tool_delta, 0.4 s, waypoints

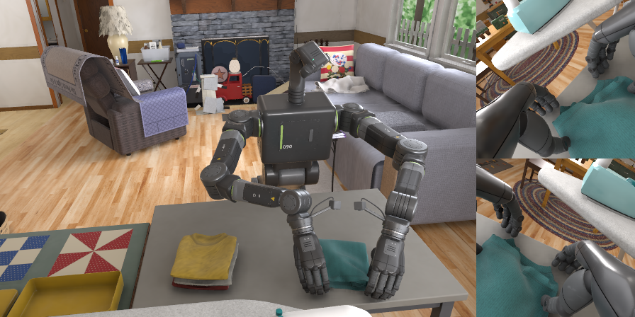R 196 729 761, 22 98 2, 2 2 -100, 52, tips 15 13 124, 21 80 126, 4 80 125, -13 81 121, -28 83 109. L 324 729 742, -20 98 6, 32 0 95, 52, tips 15 -13 125, 21 -80 125, 4 -80 125, -13 -81 122, -27 -82 109. Base. Camera 1547, -2 42 91, 100 4 0

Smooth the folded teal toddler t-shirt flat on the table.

R503499490500500500515t500492500i500507500m500507501r500507500l500506500 L502501490500500500515t500509499i500494500m500493500r500493500l500493500 B500500500
